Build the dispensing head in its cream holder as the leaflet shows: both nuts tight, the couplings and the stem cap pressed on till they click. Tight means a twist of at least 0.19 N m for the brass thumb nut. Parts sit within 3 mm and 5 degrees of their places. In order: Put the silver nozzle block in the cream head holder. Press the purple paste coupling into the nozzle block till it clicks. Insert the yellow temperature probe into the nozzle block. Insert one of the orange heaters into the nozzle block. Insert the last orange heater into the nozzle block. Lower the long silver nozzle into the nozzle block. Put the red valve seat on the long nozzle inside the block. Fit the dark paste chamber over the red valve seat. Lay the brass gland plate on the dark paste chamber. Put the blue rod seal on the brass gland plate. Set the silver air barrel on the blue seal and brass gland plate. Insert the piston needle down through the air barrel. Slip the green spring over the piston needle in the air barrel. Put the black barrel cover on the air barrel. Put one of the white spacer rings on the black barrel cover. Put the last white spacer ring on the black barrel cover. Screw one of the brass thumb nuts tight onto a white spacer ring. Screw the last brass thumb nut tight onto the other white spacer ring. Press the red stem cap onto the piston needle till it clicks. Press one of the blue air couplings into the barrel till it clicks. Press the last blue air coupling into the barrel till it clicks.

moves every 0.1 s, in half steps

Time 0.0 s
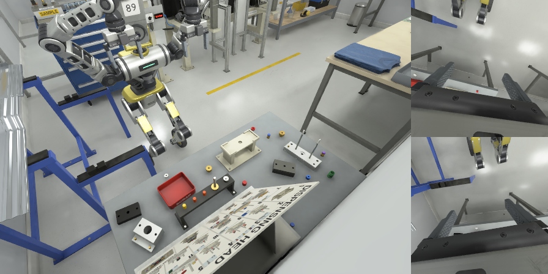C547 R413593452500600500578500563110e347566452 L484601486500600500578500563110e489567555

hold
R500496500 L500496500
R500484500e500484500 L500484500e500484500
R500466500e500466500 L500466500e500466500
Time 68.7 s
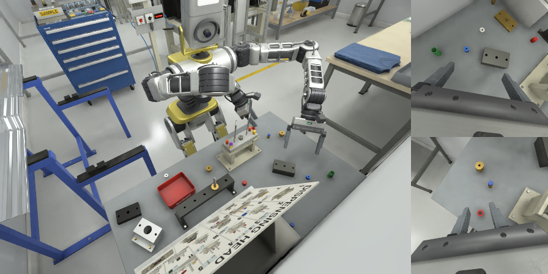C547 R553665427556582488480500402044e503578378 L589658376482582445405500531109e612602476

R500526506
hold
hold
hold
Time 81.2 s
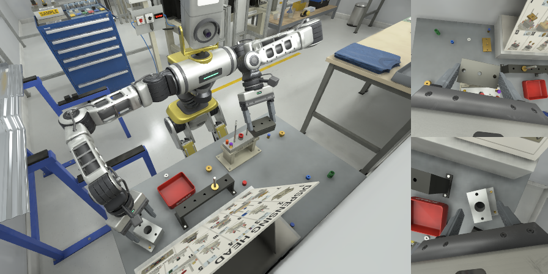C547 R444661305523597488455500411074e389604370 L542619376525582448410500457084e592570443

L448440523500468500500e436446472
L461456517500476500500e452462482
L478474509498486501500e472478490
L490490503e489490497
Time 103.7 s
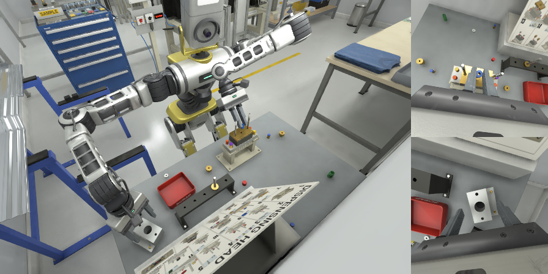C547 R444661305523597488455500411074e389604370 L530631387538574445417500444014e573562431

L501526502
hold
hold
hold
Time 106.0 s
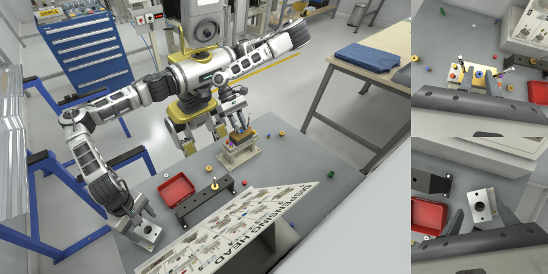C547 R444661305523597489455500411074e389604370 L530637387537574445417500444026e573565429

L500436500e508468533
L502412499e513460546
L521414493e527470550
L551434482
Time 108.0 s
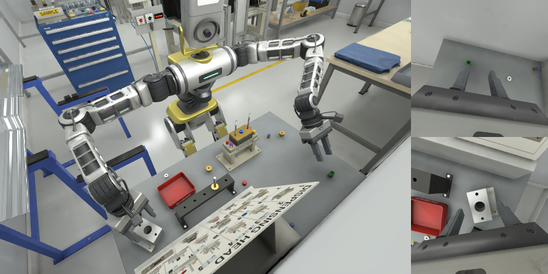C547 R444661305523597488455500411074e389604370 L606651360537575445417500444042e606589456

L569554474e498528482
L548558480
L525544488
L509522495499500498500
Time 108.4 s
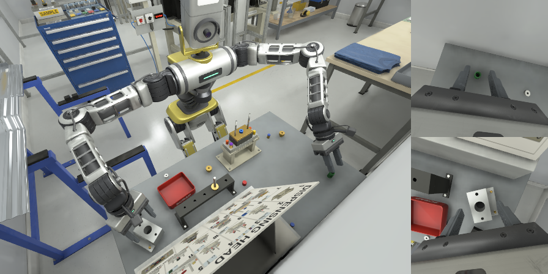C547 R444661305523597488455500411074e389604370 L618663356537575445417500444042e606595453

hold
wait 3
L499498498
hold
hold
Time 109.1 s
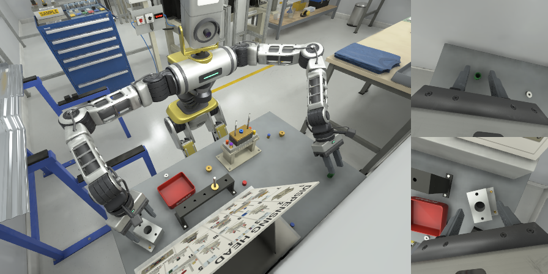C547 R444661305523597488455500411074e389604370 L618663356538574445417500444042e606596453

L498500501
hold
L500500500
R500504500
R502518499
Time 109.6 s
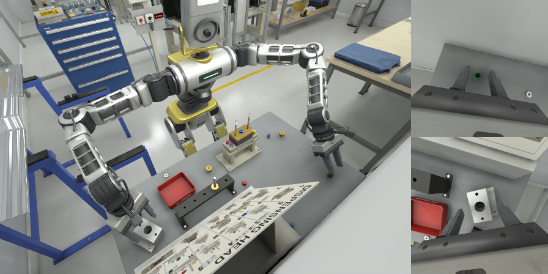C547 R444662305523597488455500411074e389604370 L618663356538574445417500444042e606596453

R503536501
R503542501
R503538501
R500522500
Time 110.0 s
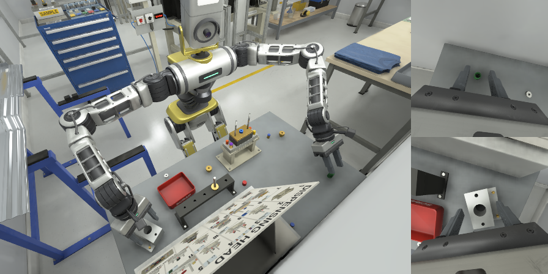C547 R444669305523597489455500411074e390604369 L618663356538574445417500444042e606596453

hold
R500500500
hold
R500500500500498500460
R500500500500498500460
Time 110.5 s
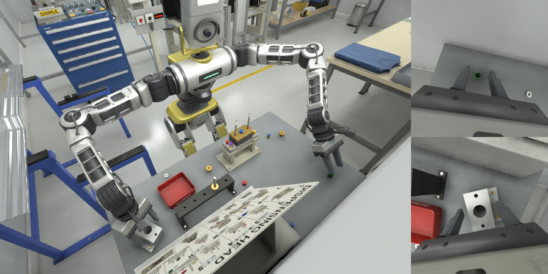C547 R444670305523597489456500410072e390605369 L618663356538574445417500444042e606596453

R500500500500500500460
R500500500500500500460
R500496500500502500490
R501472502500506500490
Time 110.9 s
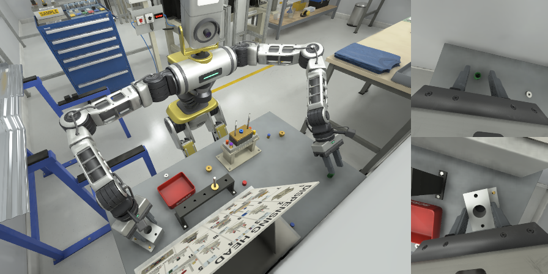C547 R444670305523597489455500411050e390605369 L618663356538574445417500444042e606596453

R504442501500510500490
R517414507498520501500
R529404518500530500500
R543414528500536500500
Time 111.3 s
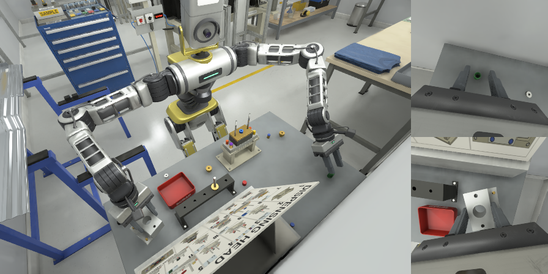C547 R448653308520597485440500420050e389604370 L618663356538574445417500444042e606596453

R553432536500538500500
R561448539500538500500
R564456543499538498500
R566462544499538498500e526478475 Le498500501
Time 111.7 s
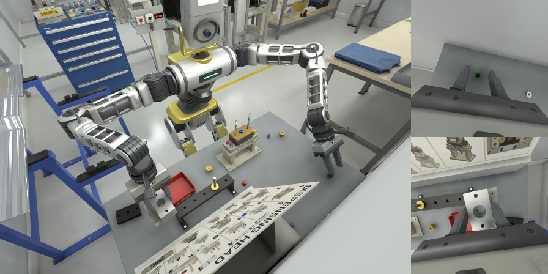C547 R461642317516597479420500440050e392602367 L618663356538574445417500444042e606596453

R566462544500538500500
R564460543500538500500
R565462545500538500500 L500498500
R565462545500540500500
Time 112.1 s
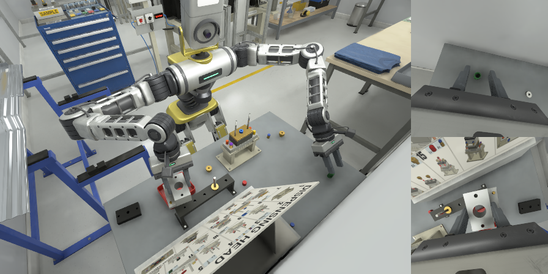C547 R475634326509597476407500464050e400595360 L618663356538574445417500444042e606596453

R565462545500540500500
R565462545500538500500
R565462545500538500500
R565462545500538500500
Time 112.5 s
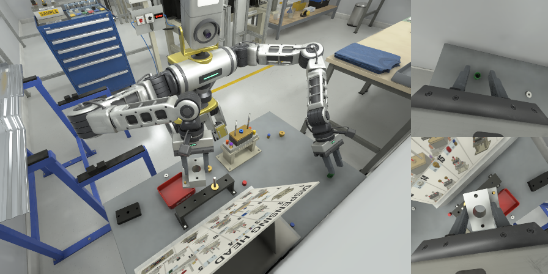C547 R488627336501597474400499492050e414587352 L618663356538574445417500444042e606596453

R563462545500538500500e578450481
R563462545499540498500e580448489
R565460546499540498500e582450495
R565462546500538500500
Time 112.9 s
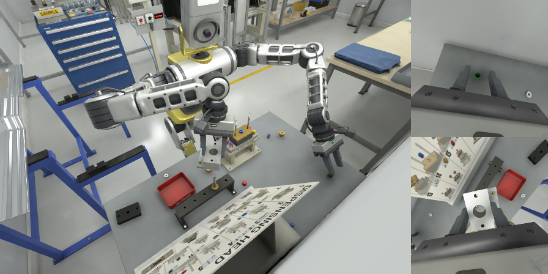C547 R502619346494597475402500521050e432577350 L618663356538574445417500444042e606595453

R565462546500538500500e583448511
R563466547500538500500e581442523
R563468547500538500500e580448527
R565472546500538500500e578450534
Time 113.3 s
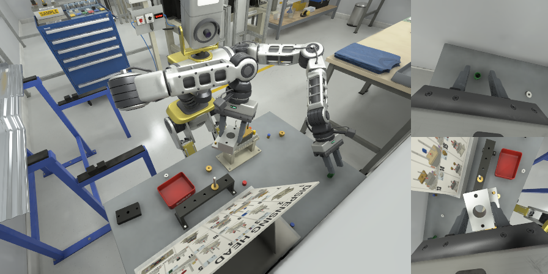C547 R515612356487597478412499548050e450566354 L618663356538574445417500444042e606595453

R565478546499538498500e577456538
R565484546499538498500e576464541
R565490546500538500500e576466547
R565494546500536500500e576470554
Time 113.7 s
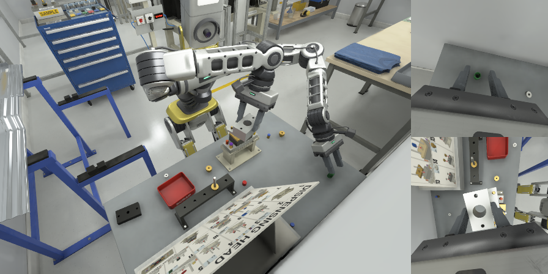C547 R529610367481597482429499571050e466557363 L618663356538574445417500444042e606595453

R561496546500534500500e568476556
R546496534500528500500e552486544
R530496522499518498500e533490531
R514498510499508498500e516492518
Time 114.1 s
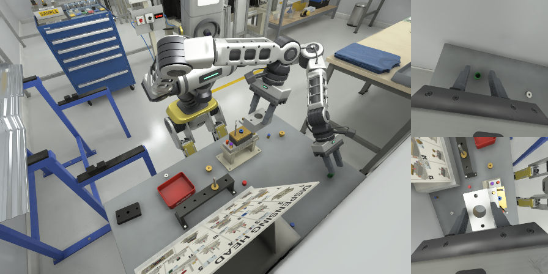C547 R538610373479597486443500582050e478554373 L618663356538574445417500444042e606595453

hold
R500498500
R500498500500500500500
R499498503
R492498513
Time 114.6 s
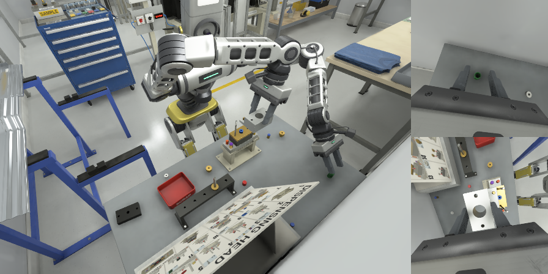C547 R538610373479597486444500583050e478553374 L618663356538574445417500444042e606595453

R483500524
R475500535e483478512
R472502543e480470523
R472502543501500502500e482474523
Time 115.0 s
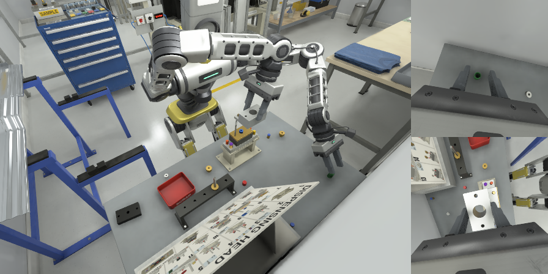C547 R533610380479597485443500582050e474549376 L618663356538574445417500444042e606595453

R475502540
R480504529
R486504521500498500500
R492504513
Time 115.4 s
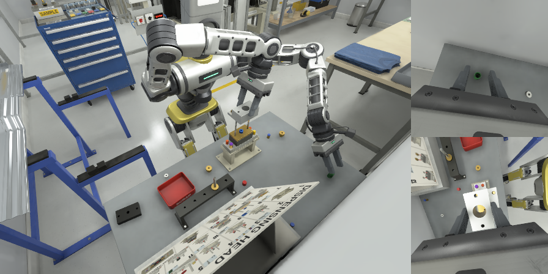C547 R529612387479597485443500582050e471546378 L618663356538574445417500444042e606595453

R496504508
R499504503
R501504502
R500508500
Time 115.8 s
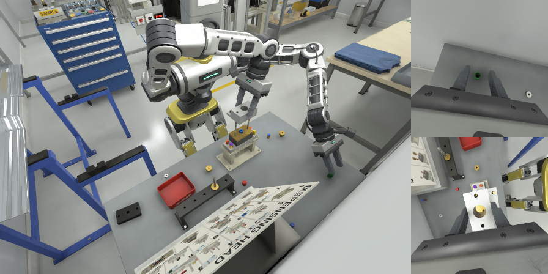C547 R528613388479597485443500582050e471546378 L618663356538574445417500444042e606595453

R500512500
R500508500
hold
hold
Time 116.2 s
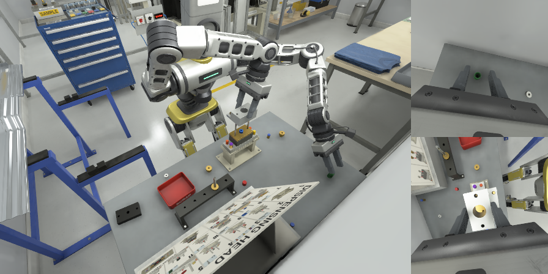C547 R528615388479597485443500582050e472547378 L618663356538574445417500444042e606595453

R500512500
R500524500
R500524500
R500514500
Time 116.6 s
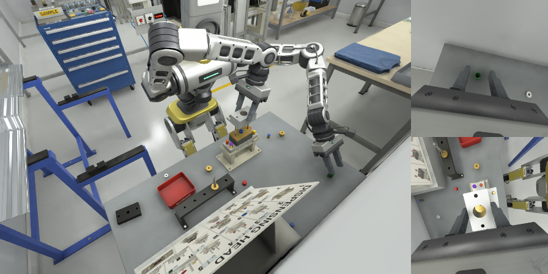C547 R528619388479597485443500582050e473548377 L618663356538574445417500444042e606595453

hold
hold
hold
R499516503
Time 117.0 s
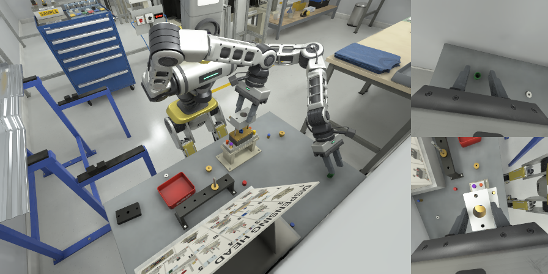C547 R528620388479597485443500582050e473548377 L618663356538574445417500444042e606595453

R501536502
R500550500
R500552500
R500542500
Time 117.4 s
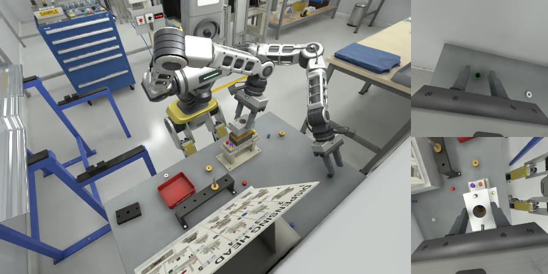C547 R528630388479597485443500582050e476551375 L618663356538574445417500444042e606595453

R500526500
R500510500
hold
hold
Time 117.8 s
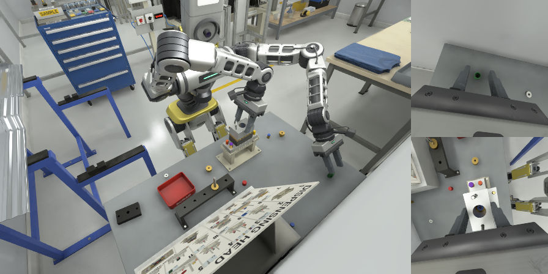C547 R528634388479597485443500582050e477552375 L618663356538574445417500444042e606595453

R500500500500500500510
hold
hold
hold
R498490501
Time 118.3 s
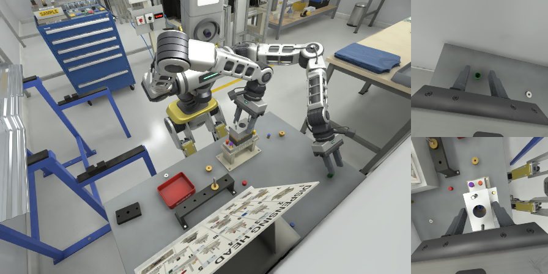C547 R528634388479597485443500582060e477552375 L618663356538574445417500444042e606595453

R498474501
R499450498
R498426492
R486424475
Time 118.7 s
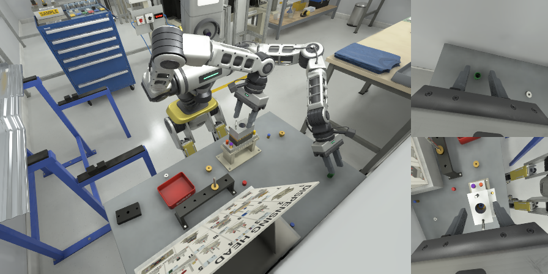C547 R528624387479597485443500582060e473549376 L618663356538574445417500444042e606595453

R468444447
R455474424
R449506413
R451526411500502500472
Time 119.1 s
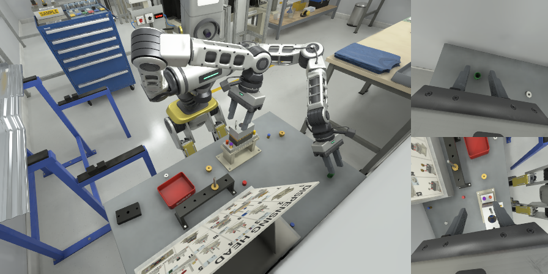C547 R520617373479597485443500582060e462549370 L618663356538574445417500444042e606595453

R451532411
R449530411
R449530411
R451534413
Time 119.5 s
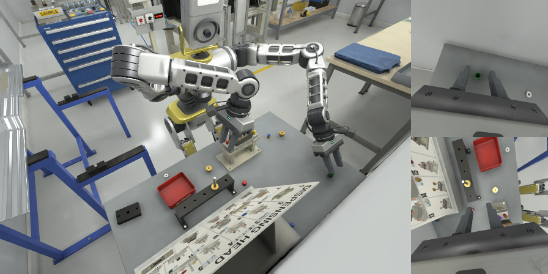C547 R511623356479597486443500582032e451555362 L618663356538574445417500444042e606595453

R452538415
R458544427e465542469
R471550448e476542470
R485542471
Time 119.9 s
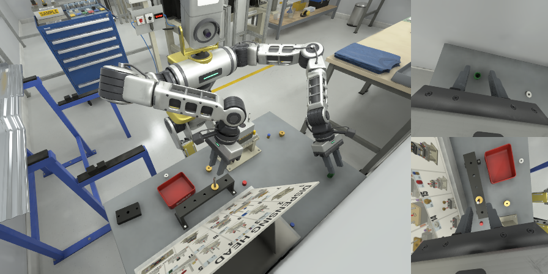C547 R502632339479597486444500583032e443563355 L618663356538574445417500444042e606595453

R494520489
hold
R500500500
R500500500
R500506500
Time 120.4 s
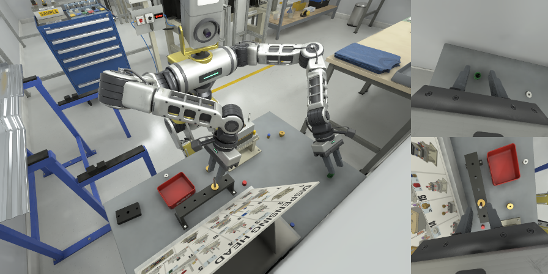C547 R500636336479597486443500582032e443565355 L618663356538574445417500444042e606595453

R500520500e498522488
R498534501e496532482
R497542499
R498538501
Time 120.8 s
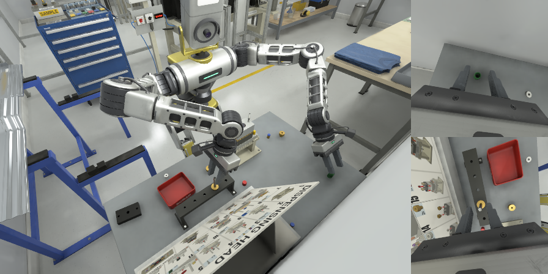C547 R500642336479597486443500582032e443569352 L618663356538574445417500444042e606595453

R498532501
R500522500
hold
hold
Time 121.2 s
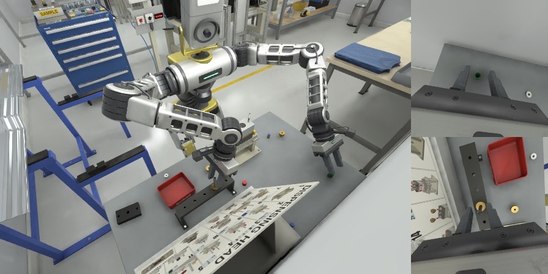C547 R500647336479597486443500582032e443571351 L618663356538574445417500444042e606595453

hold
R500500500500500500468
hold
hold
hold
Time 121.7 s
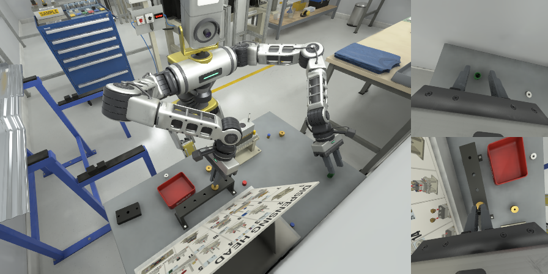C547 R500647336479597485443500582008e443571351 L618663356538574445417500444042e606595453

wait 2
R500490500
R500472500
R500456500
R502448499
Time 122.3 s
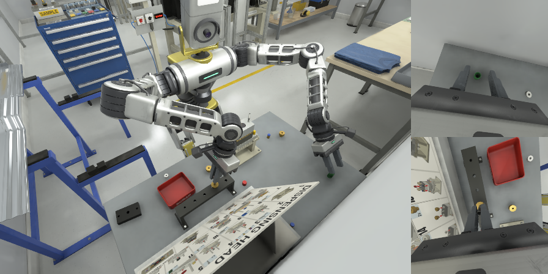C547 R500642336479597485443500582008e442569352 L618663356538574445417500444042e606595453

R513442508
R533432523
R549426537
R555426548
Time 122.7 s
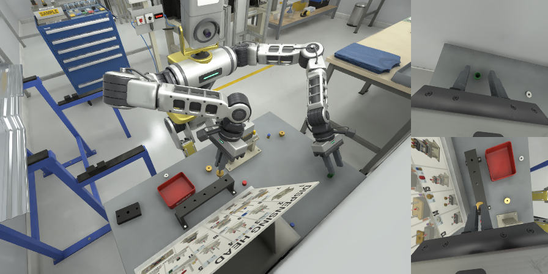C547 R504630340479597485443500583008e446564355 L618663356538574445417500444042e606595453

R552428557
R545430563
R541434569
R537440576
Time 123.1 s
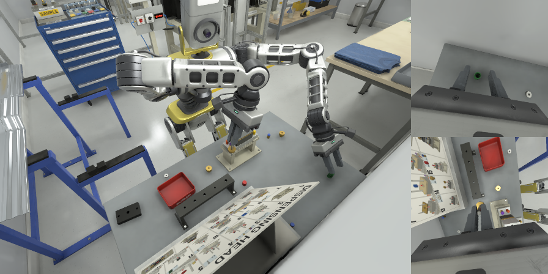C547 R516613354479597485443500582008e455556361 L618663356538574445417500444042e606595453

R536450585e537454551
R535464592e538452561
R537480595e541462556
R537496597e544466559
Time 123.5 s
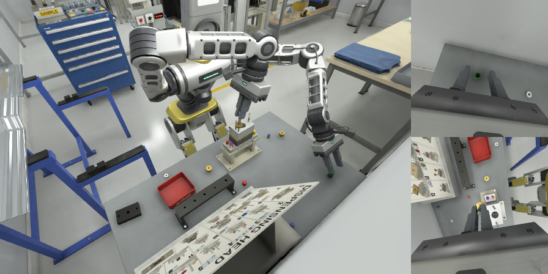C547 R523605374479597485444500583008e463547373 L618663356538574445417500444042e606595453

R533514584e541476550
R523534560e534492529
R515536533
hold
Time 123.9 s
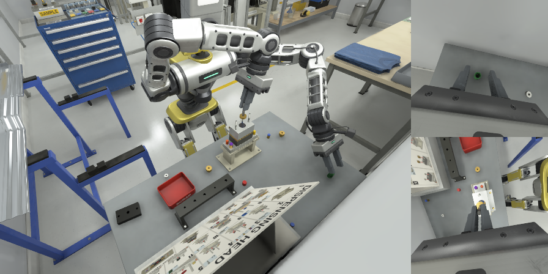C547 R528610387479597485444500583008e470544380 L618663356538574445417500444042e606595453

R501504504
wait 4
R499500498
hold
R499500498
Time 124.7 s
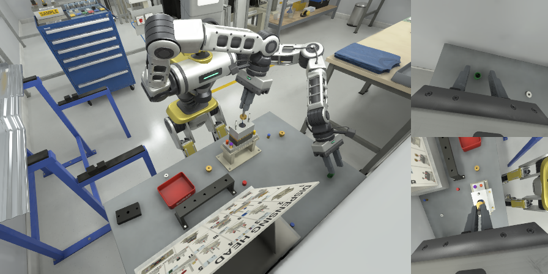C547 R528611388479597486444500583008e471545380 L618663356538574445417500444042e606595453

hold
hold
R500506500
R500512500
R500516500
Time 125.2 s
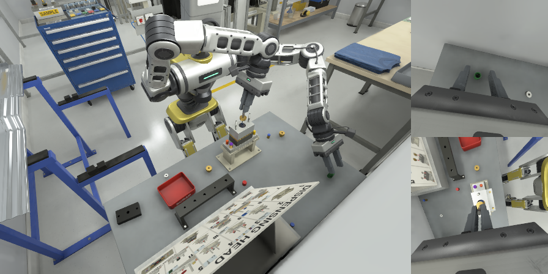C547 R528612388479597486444500583008e471545380 L618663356538574445417500444042e606595453

R500514500
R500508500
hold
R500500500
hold
R500502500
